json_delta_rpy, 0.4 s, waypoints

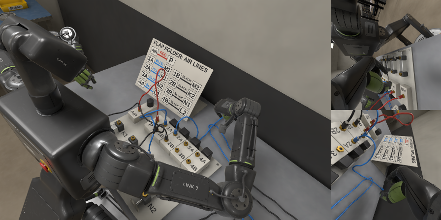R 549 -314 161, 41 -10 -91, 25 97 0, 12, tips 15 28 124, 15 66 125, 6 44 75, -10 40 66, -22 39 59. L 292 236 212, 31 -53 -79, 86 50 0, 13, tips 15 -27 124, 15 -67 125, 6 -44 74, -10 -41 66, -21 -39 60. Base. Camera -120 -462 826, 58 40 -71, 61 -79 6

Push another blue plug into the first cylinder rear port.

{"right": {"position": {"x": 62.5, "y": 26.0, "z": -60.4}, "rotation": {"roll": -1.8, "pitch": -5.7, "yaw": 5.0}, "thumb": {"thumb_x": -0.1, "thumb_y": -0.2, "thumb_z": 0.0}, "index": {"index_x": -0.2, "index_y": 0.0, "index_z": -0.5}, "middle": {"middle_x": -0.1, "middle_y": -0.1, "middle_z": 0.0}, "ring": {"ring_x": 0.0, "ring_y": 0.0, "ring_z": -0.1}, "little": {"little_x": 0.5, "little_y": -0.2, "little_z": -0.3}}, "left": {"position": {"x": 0.2, "y": -0.1, "z": -0.1}, "thumb": {"thumb_x": -0.3, "thumb_y": -0.1, "thumb_z": 0.3}, "index": {"index_x": 0.1, "index_y": 0.1, "index_z": 0.2}, "middle": {"middle_x": -0.1, "middle_y": -0.2, "middle_z": 0.3}, "ring": {"ring_x": 0.0, "ring_y": 0.0, "ring_z": -0.6}, "little": {"little_x": 0.2, "little_y": 0.1, "little_z": 0.0}}, "base": {"forward": 0.0, "left": 0.1, "turn_left": 0.0}}
